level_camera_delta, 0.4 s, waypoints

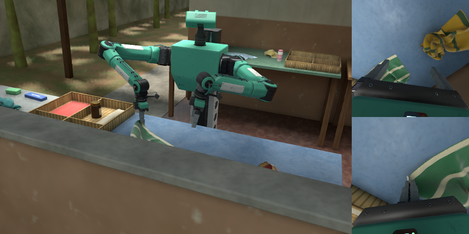R -177 833 1781, 0 100 -1, 41 -1 -91, 3. L 105 700 1514, -21 98 1, -2 0 -100, 110. Base. Camera 903, 1 41 91, 100 -2 0

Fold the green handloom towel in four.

R499500504501500500501 L500500500 B500500500
